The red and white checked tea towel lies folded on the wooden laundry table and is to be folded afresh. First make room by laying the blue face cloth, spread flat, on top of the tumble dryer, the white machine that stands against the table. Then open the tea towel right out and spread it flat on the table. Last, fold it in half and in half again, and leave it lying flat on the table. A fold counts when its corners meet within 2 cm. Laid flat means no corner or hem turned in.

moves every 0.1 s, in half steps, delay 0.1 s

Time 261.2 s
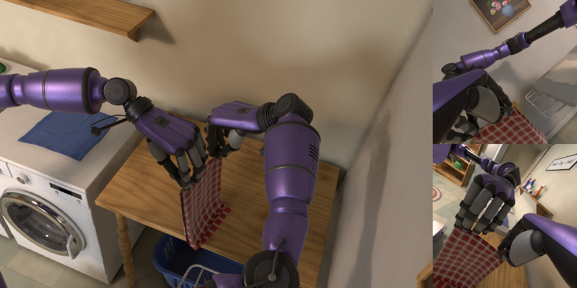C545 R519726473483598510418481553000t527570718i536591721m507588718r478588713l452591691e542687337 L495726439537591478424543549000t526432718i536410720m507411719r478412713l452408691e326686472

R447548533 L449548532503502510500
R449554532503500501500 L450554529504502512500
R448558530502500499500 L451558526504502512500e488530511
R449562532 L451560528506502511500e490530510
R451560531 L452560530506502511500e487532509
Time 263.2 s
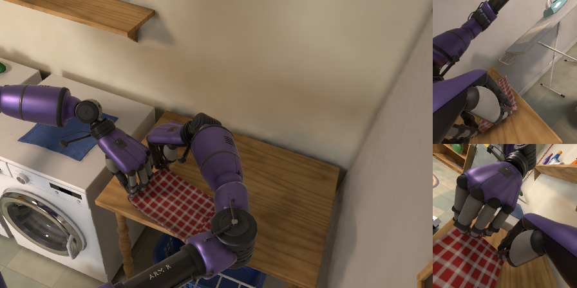C545 R468788510492600503416492554000t527570718i536591721m507588718r478588713l452591691e526704375 L445788475515599491418517554000t526432718i536410720m507411719r478412713l452408691e291706489

R474520541503500496500e449520566 L476522540502500504500e510526497
R479512541e451522560 L477516537502498504500
R479506538 L482508534
R481506533504500498500 L482508530502498504500
R485506531 L485506528
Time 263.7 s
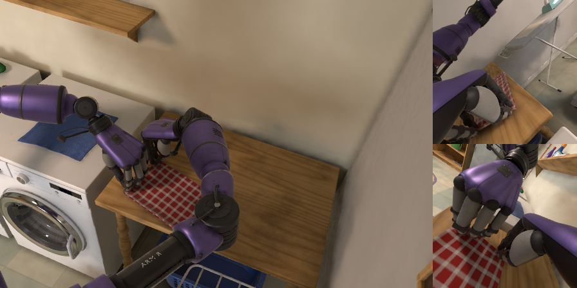C545 R462794522493600502416493554000t527570718i536591721m507588718r478588713l452591691e516707388 L438794486513599492417515554000t526432718i536410720m507411719r478412713l452409691e287709490

R487502523505498497500 L489502522501498502500
R491500514 L493500513
hold
R500500500 L499498498
hold
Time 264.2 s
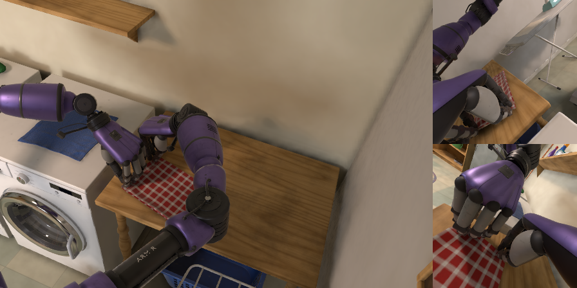C545 R459795527494600503415494552000t527570718i536591721m507588718r478588713l452591691e511708393 L436795492512599492416515553000t526433718i536410720m507411719r478412713l452409691e286711490

hold
Li499516494m500507497
Rt501515494i500491496m501502499r500506500l499506500 Lt502483494i500508496m500501498r500495500l500494500
Rt500497498i500504498m500513500r500516501l500510500 Lt501501498i501489501m500488500r500485500l500488500
Rt499485500i500516499m500513499r501513500l500519500 Lt500512500i500482499m501487499r501488499l500483500
